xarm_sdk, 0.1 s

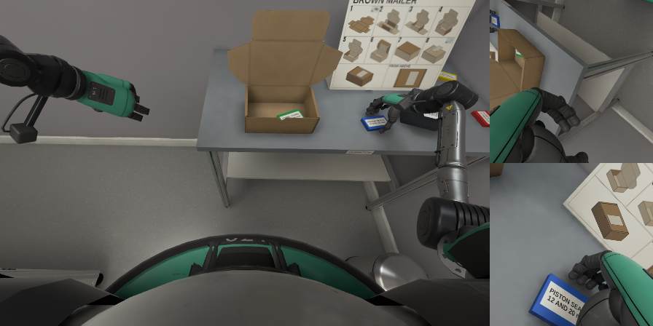R 553 -472 18, 1 0 -100, 99 17 1, 72, tips 15 3 124, 21 90 125, 4 90 125, -13 91 122, -28 91 109. L 445 307 174, 60 33 -73, 1 91 42, 34, tips 15 -22 124, 24 -71 125, 6 -72 125, -10 -40 66, -22 -40 59. Base. Head 0 57. Camera 91 0 515, 50 0 -87, 0 -100 0
right.set_servo_cartesian([553.2, -472.0, 17.6, 179.4, 0.0, 99.6])
right.set_gripper_position(638)
right.move_thumb(15.0, 3.2, 124.3)
right.move_index(21.0, 90.4, 125.4)
right.move_middle(3.9, 90.2, 125.2)
right.move_ring(-12.8, 91.0, 121.7)
right.move_little(-27.6, 91.2, 108.5)
left.set_servo_cartesian([444.9, 307.2, 173.6, 150.3, 33.0, 162.3])
left.set_gripper_position(303)
left.move_thumb(15.1, -22.1, 124.2)
left.move_index(24.1, -71.0, 125.1)
left.move_middle(6.1, -71.7, 124.8)
left.move_ring(-9.9, -40.0, 66.3)
left.move_little(-21.6, -39.6, 59.1)
base.move(0.0, 0.0, 0.0)
head.move(0.1, 57.2)

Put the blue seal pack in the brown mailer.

right.set_servo_cartesian([553.4, -472.1, 15.2, 179.4, 0.0, 99.6])
right.move_thumb(15.0, 3.3, 124.3)
right.move_index(21.0, 90.8, 125.4)
right.move_middle(3.9, 90.1, 125.1)
right.move_ring(-12.8, 91.1, 121.7)
right.move_little(-27.4, 91.7, 108.2)
left.set_servo_cartesian([444.8, 307.2, 173.6, 150.3, 33.0, 162.3])
left.set_gripper_position(305)
left.move_thumb(15.3, -22.0, 123.8)
left.move_index(24.2, -71.1, 125.1)
left.move_middle(6.3, -71.9, 125.5)
left.move_ring(-9.9, -40.1, 66.5)
left.move_little(-21.4, -39.6, 59.1)
base.move(0.0, 0.1, 0.0)
